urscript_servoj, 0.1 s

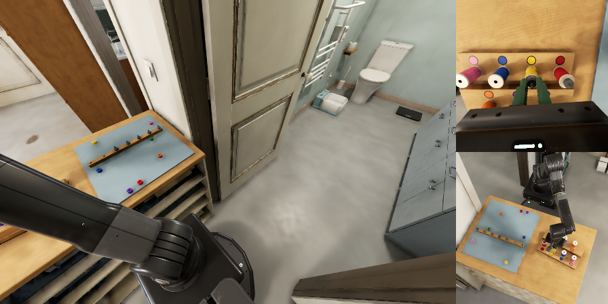R joints -35 43 63 0 74 38, 582 283 92, 0 -1 -100, -5 -100 1, 17. Torso joints 396. Base. Head -45 48. Camera -113 -54 576, 47 -47 -74, -71 -71 0
servoj([-0.6073, 0.7548, 1.0970, -0.0029, 1.2945, 0.6573])
rq_move(217)
set_torso([0.396])
set_base([0.000, 0.000, 0.0000])
set_head([-0.7869, 0.8392])

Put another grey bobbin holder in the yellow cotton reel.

servoj([-0.6069, 0.7526, 1.1034, -0.0017, 1.2828, 0.6567])
rq_move(175)
set_base([0.000, 0.000, 0.0001])
